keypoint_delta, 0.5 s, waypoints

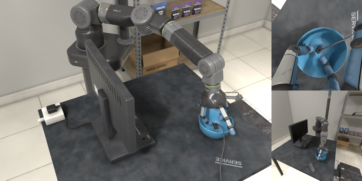R 302 789 733, 17 97 -19, -93 10 -35, 31, tips 0 -24 146, 115 0 129, 0 24 147, -115 0 129. Camera 836, -2 65 76, 100 3 0

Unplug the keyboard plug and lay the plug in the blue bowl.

R489406511495500498503499501t500500500i500500500m500500499r500500501
